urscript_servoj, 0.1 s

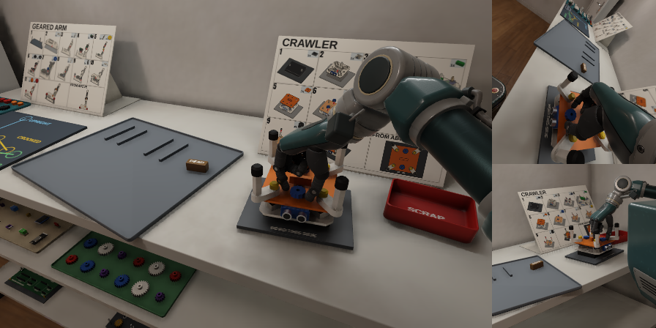R joints 89 39 -77 93 114 -73 -40, 519 -19 81, 0 1 -100, -6 100 1, 18, tips 14 24 124, 16 70 125, 6 44 73, -10 41 65, -21 39 59. Torso joints 555. Camera 171 -230 377, 62 59 -53, 68 -73 -1
servoj([1.5571, 0.6794, -1.3400, 1.6251, 1.9813, -1.2811, -0.7024])
rq_move(208)
set_thumb([0.014, 0.024, 0.124])
set_index([0.016, 0.070, 0.125])
set_middle([0.006, 0.044, 0.073])
set_ring([-0.010, 0.041, 0.065])
set_little([-0.021, 0.039, 0.059])
set_torso([0.555])

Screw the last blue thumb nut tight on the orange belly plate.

servoj([1.5595, 0.6754, -1.3408, 1.6176, 1.9830, -1.2880, -0.7043])
set_thumb([0.015, 0.024, 0.124])
set_index([0.015, 0.069, 0.125])
set_ring([-0.010, 0.040, 0.066])
